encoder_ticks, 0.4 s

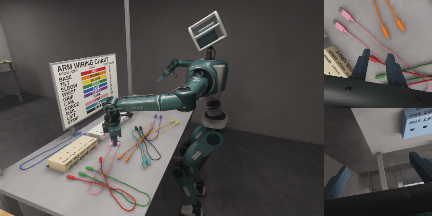R joints 47 83 -43 129 60 -67 48, 462 -345 207, 64 0 -77, 0 100 0, 110. L joints 100 90 -108 77 105 -77 28, 387 586 119, 15 -19 -97, -67 71 -24, 30. Torso joints 404. Base. Camera -38 1204 598, 27 -88 -39, -95 -31 3
2580,2996,1556,3510,2733,1286,2591,110,3190,3071,824,2923,3240,1170,2365,30,404,0,0,2048

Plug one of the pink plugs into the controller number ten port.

2580,2995,1556,3510,2733,1286,2591,110,3124,2965,820,2788,3454,1180,2638,30,404,0,0,2048
